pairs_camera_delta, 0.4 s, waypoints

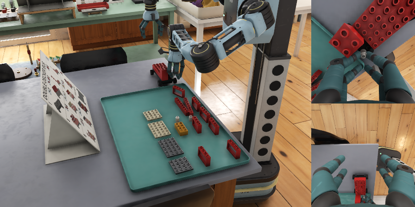R -22 -387 1760, 3 85 52, 95 -18 24, 80, tips 19 -48 131, 19 48 131, -19 48 131, -19 -48 131. L 99 -139 1552, 3 85 52, 44 -48 76, 5, tips 19 11 131, 19 -10 131, -19 -10 131, -19 10 131. Base. Camera 1510, -3 -85 -52

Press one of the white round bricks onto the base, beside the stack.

R: rotation rx=+0.1 ry=+0.0 rz=+0.0 grip=+1 index index_x=+0 index_y=+1 index_z=+0 middle middle_x=+0 middle_y=+0 middle_z=+0 ring ring_x=+0 ring_y=-1 ring_z=+0 | L: position x=-1 y=+1 z=+0 grip=-5 thumb thumb_x=+0 thumb_y=-4 thumb_z=-1 index index_x=+0 index_y=+7 index_z=-3 middle middle_x=+0 middle_y=+1 middle_z=-1 ring ring_x=+0 ring_y=+0 ring_z=-1 | base forward=+0 left=+0 turn_left=+0.0
